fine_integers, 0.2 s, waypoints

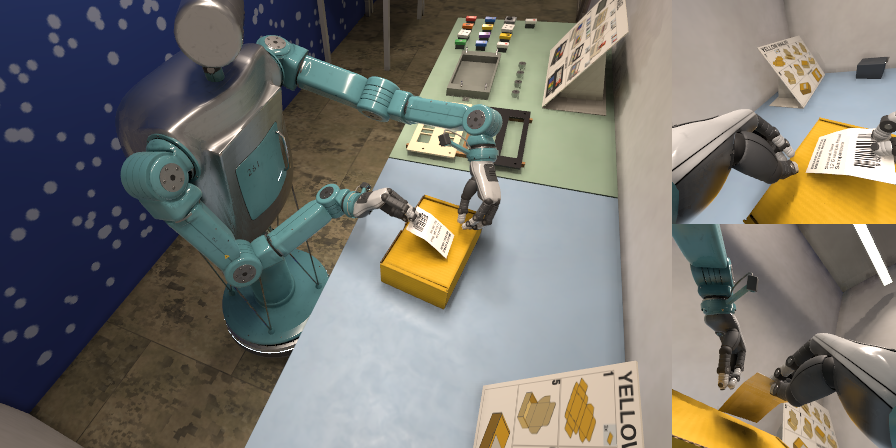R 555 -27 930, 94 -10 -32, 30 -20 93, 0, tips 16 39 124, 24 47 125, 4 52 125. L 664 17 906, -27 -38 -89, -75 66 -5, 6, tips 15 -36 125, 21 -57 125, 4 -57 125. Base. Camera 688 -598 1590, -33 57 -75, 91 39 -11
55530,-2678,92989,16412,12385,10764,0,1584,3870,12407,2436,4669,12456,446,5246,12541,66383,1707,90644,10914,-24735,3339,617,1481,-3588,12473,2100,-5702,12531,384,-5709,12541,0,0,0

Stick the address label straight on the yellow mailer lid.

55979,-2644,93300,16391,12321,10851,0,1694,5058,12011,2080,4328,12340,451,4849,12347,66231,2122,90723,11234,-23570,3791,633,1473,-3566,12453,2099,-5700,12537,386,-5709,12546,2,-1,0
